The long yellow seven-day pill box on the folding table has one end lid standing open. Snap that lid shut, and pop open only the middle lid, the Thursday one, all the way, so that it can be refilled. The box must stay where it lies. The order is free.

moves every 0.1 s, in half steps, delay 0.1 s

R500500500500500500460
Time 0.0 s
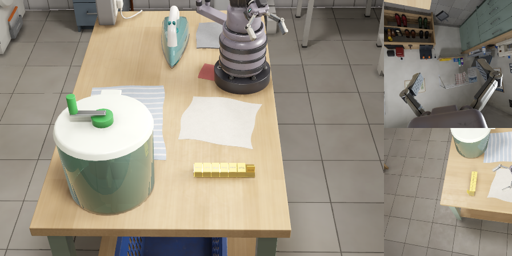C539 R550705600535555424587512549092

R498514493503492508460
R495536482510482519460
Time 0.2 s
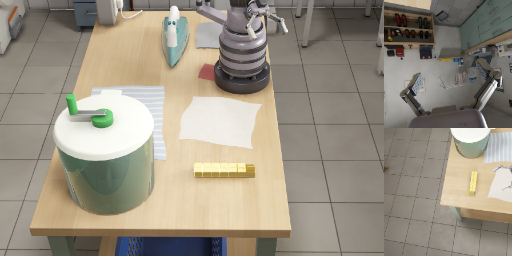C539 R550705600535555424586513549090

R490558469513470530460
R488574460515458540460
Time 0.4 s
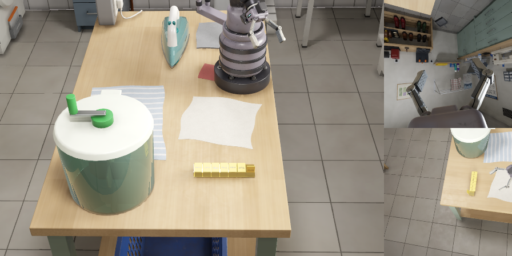C539 R550710598536562430580518557075

R487588454515450543462
R486596453514446544500
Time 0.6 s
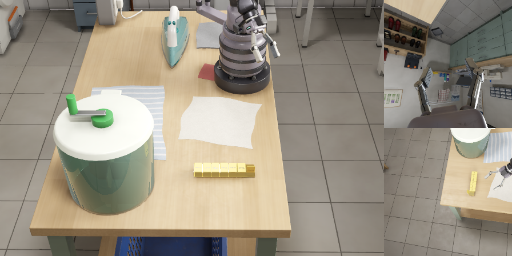C539 R549719593537571440565526571057

R484598454511442545500
R484596454508440545500
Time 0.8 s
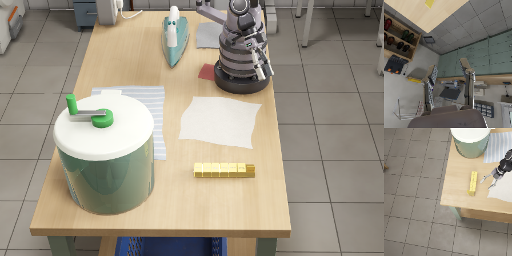C539 R547730588535580452544531584039

R484596454507438544500
R486596453505438542500
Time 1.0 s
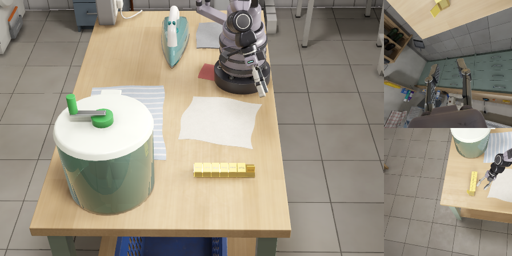C539 R546741583531587462518534592033

R484592454503436542500
R486588458500434540500
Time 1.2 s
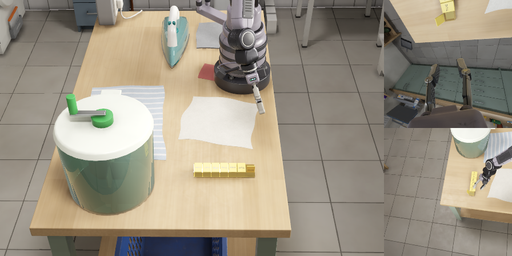C539 R544751578525592470491533594033

R485586460499436537500
R486584461499440534500
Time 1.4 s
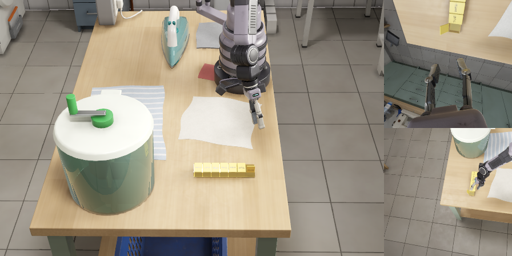C539 R542761574518595476463530588033

R488574465499448528500
R491560474499460523500
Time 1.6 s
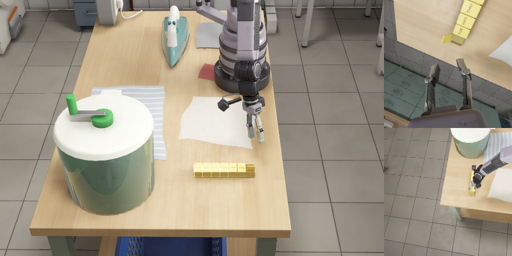C539 R541770570511597479442524578033

R495538485500474516500
R497516495
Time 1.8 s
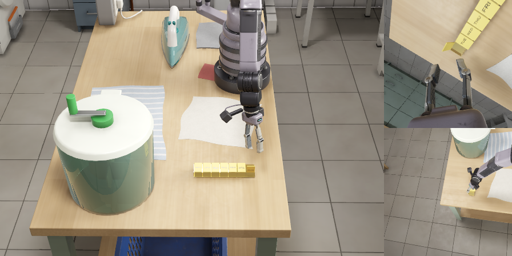C539 R540776567507598480430519569033

hold
R500500500
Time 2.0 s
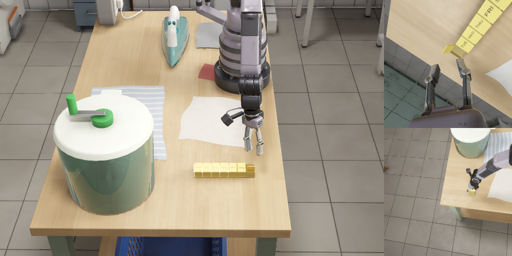C539 R540777567506598480428518567033

hold
R504500490
R506498476
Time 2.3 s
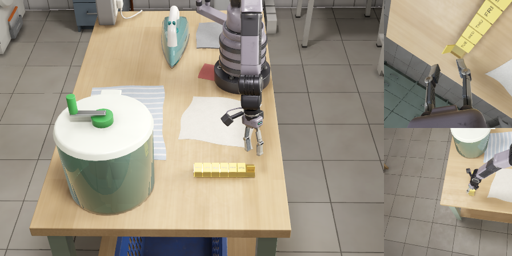C539 R540777567506598480428518567033

R506500460
R507504447
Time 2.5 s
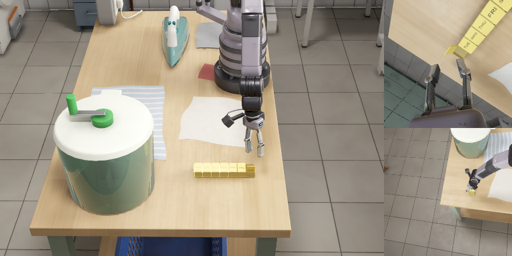C539 R540777565506598480428518567033

R507516444
R505530446
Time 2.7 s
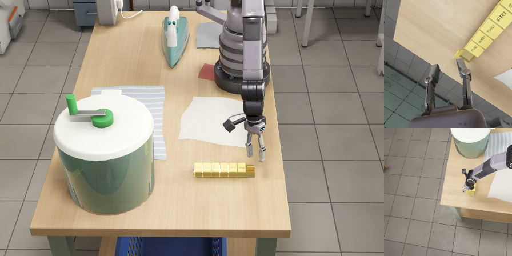C539 R541777559506598480428518567033

R502536462
R500536482499500499500
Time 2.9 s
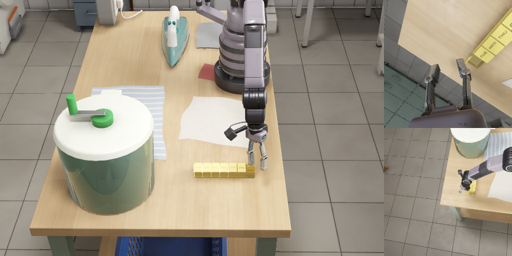C539 R542780553506598480428518567033

R500530500
R499526513
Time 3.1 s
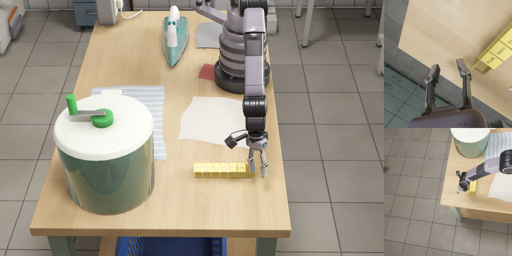C539 R542784551506598480428518567033

R500514521
R500500524
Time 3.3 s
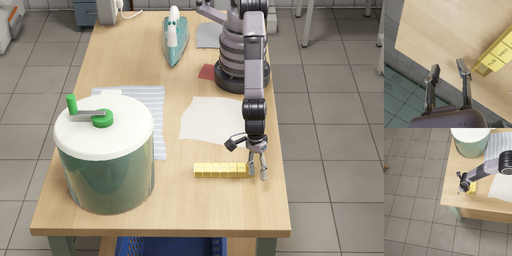C539 R542787552506598480428519567033

R502492528
R502494534
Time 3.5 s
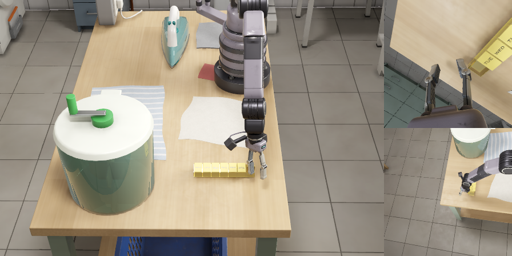C539 R542788555506598479428519567033

R501500535
R501508535
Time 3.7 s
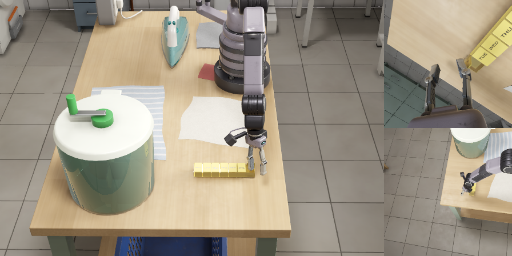C539 R542787558506598479428519567033

R501516533
R503522530
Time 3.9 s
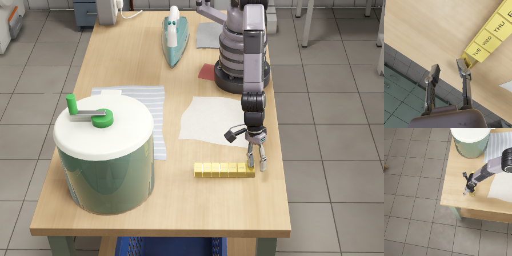C539 R542788562506598479428519567033

R503524521
R501522511
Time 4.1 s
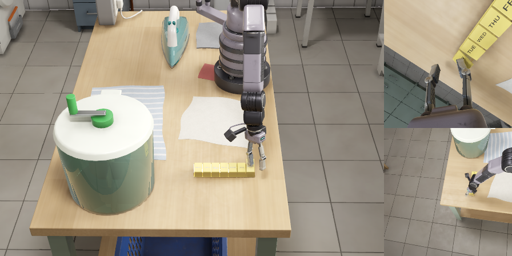C539 R542790565506598479428519567033

R500516503
R500512500
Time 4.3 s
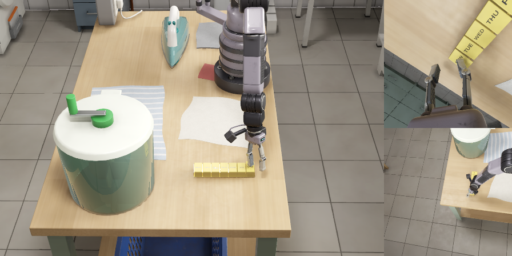C539 R542792567506598479428519567033

R501508499
hold
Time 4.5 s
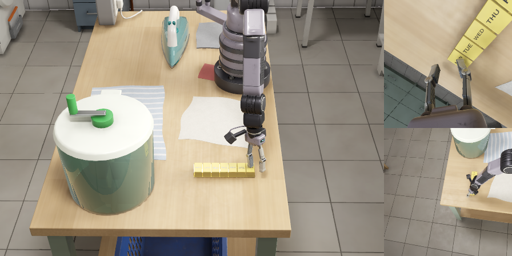C539 R542793567506598479428519567033

hold
R501496501
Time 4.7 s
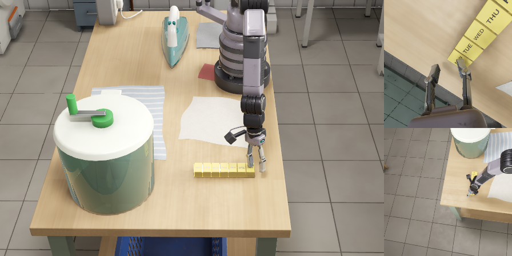C539 R542793567506598480428519567033

R500486503499500501500
R488482508493498507500
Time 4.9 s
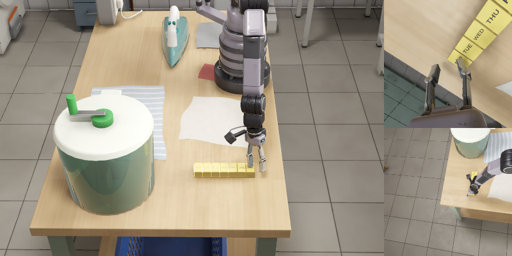C539 R542793567506598480428518567033

R471480514487496512500
R455486524480496514500
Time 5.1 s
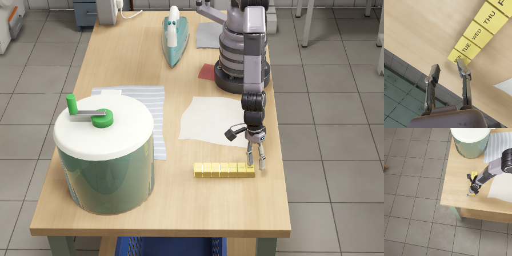C539 R541791568504597478428518567033

R444492530475496516500
R441498533473498506500
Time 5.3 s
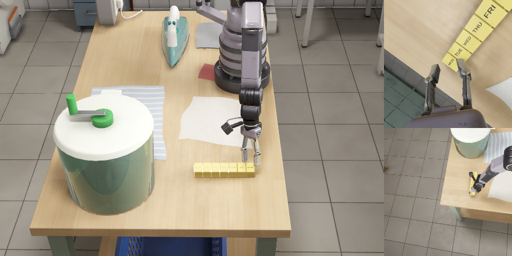C539 R537789570499596471426519564033

R445502532476500494500
R456504528481500486500
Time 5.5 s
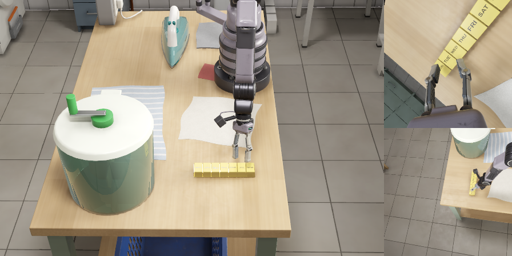C539 R530789574496592461424523561033

R466506523485502484500
R478506515491502486500
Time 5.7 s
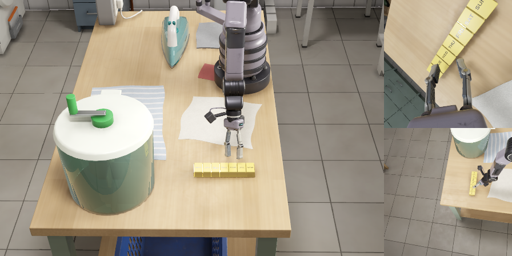C539 R525790577501589454426531559033

hold
hold
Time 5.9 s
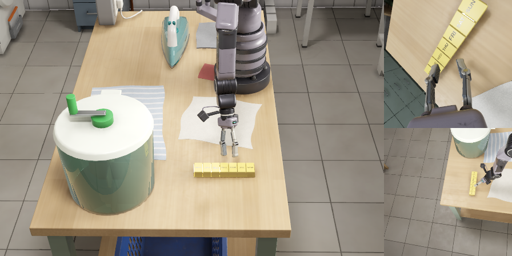C539 R523790579505587451428537559033

R502510494
R501520490499498501500
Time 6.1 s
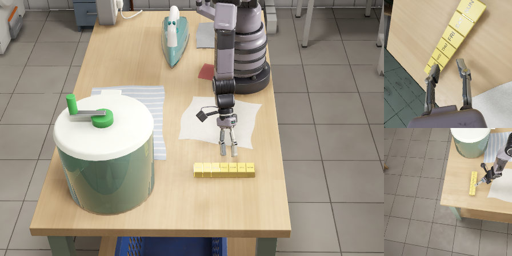C539 R522790579506587451428538559033

R502522489
R502518489
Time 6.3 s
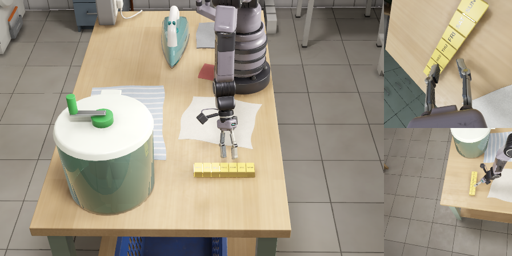C539 R523792578506587450428538558033

R501514487
R499508486
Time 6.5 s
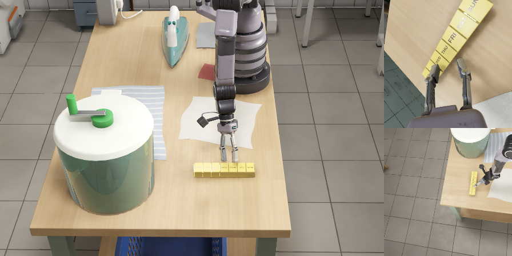C539 R523794576506587450428538558033

R499504489
R498504493
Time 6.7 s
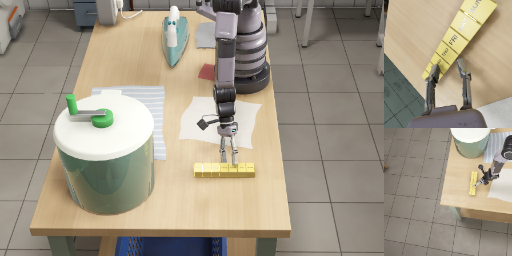C539 R523795575506587450428538558033

R498506496
R500508500501500501500
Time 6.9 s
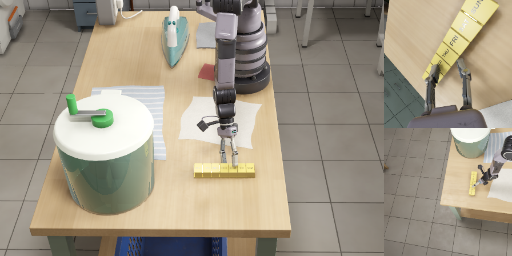C539 R523796574506587450428538558033

R503506500501500508500
R503504500501500517500
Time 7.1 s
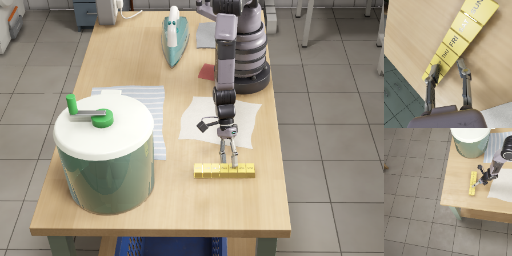C539 R522796574505587450428538558033

R501502501501500523500
R502502504502500525500
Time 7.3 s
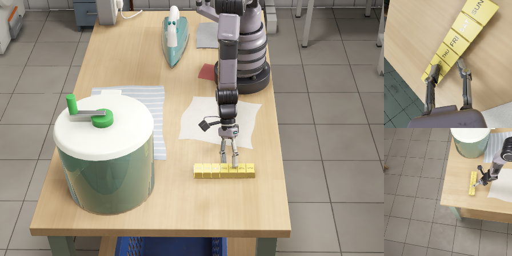C539 R523796574500587450426534558033

R502502504502500528500
R503502503503500527500
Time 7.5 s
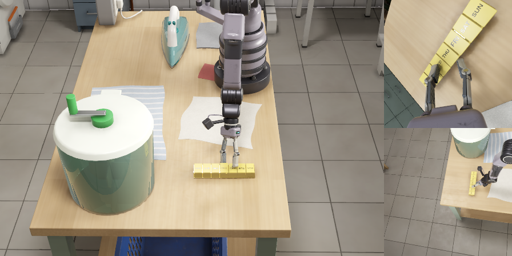C539 R523796574492586450423527558033

R504500501503500521500
R506498500504500514500
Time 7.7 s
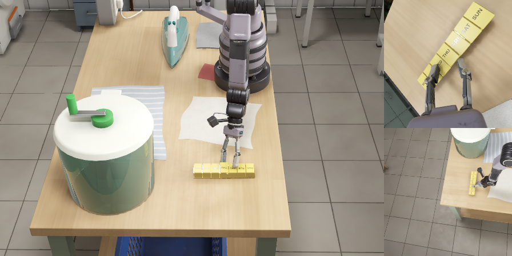C539 R523795574484585450421519558033

R505492497
R504484493500498503500
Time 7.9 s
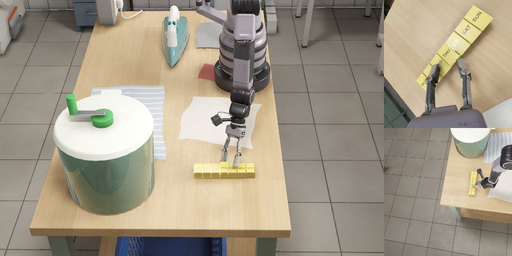C539 R523795574479584451420514558033

R501480487
R499482486
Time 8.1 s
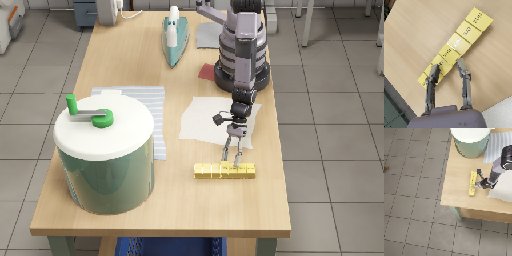C539 R524794573479584451420513558033

R500484482
R500484476
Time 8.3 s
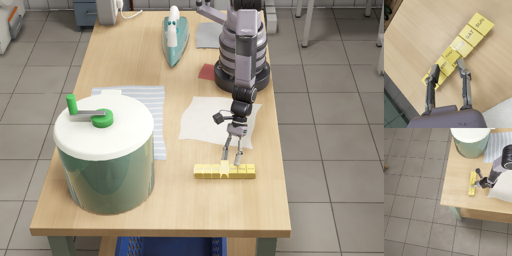C539 R524792571478584451419513558033

R501486472
R500490470
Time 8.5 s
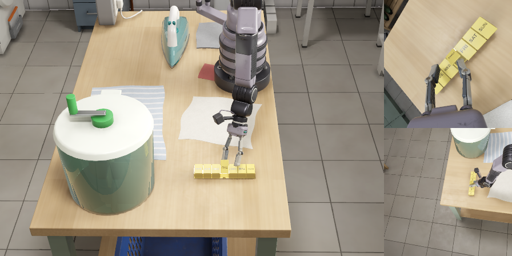C539 R524790569478584451419513558033

R500496470
R498500472
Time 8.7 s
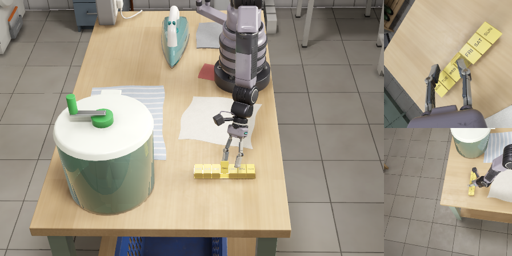C539 R524789566478584451419513558033

R499502477
R499504483
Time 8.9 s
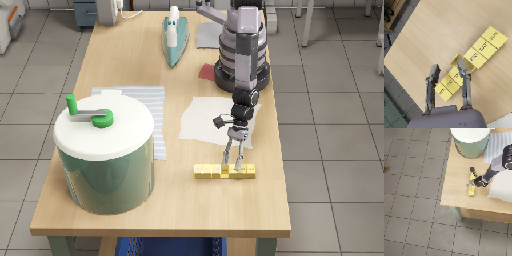C539 R524789562478584451419513558033

R499502492
R500500497
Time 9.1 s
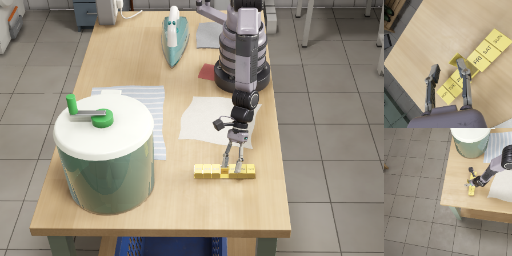C539 R524789561478584451419513558033

hold
hold
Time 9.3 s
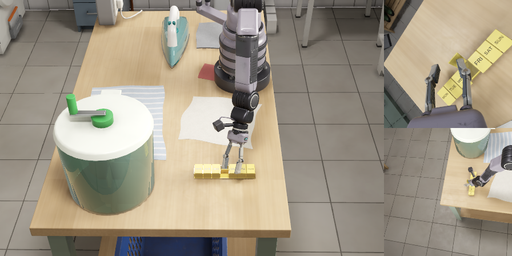C539 R524789560478584451419513558033

R502488507
R501472514500500500540
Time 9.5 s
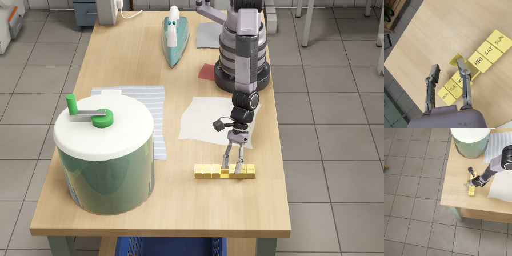C539 R524789560478584451419513558033

R500456524500500500540
R498444533500500500540
